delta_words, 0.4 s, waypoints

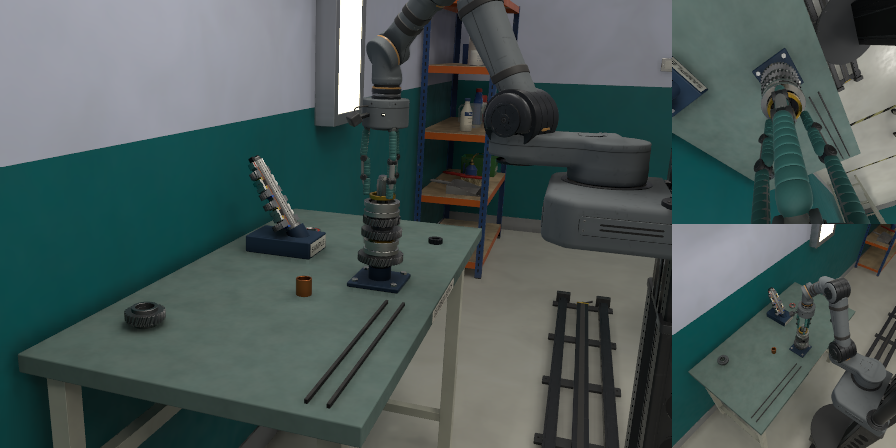R 110 298 1463, 0 100 0, 99 0 -17, 56. Base. Camera 516, 1 25 97, 100 -2 0

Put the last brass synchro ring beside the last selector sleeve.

R down 12 tipaway 0 close 9
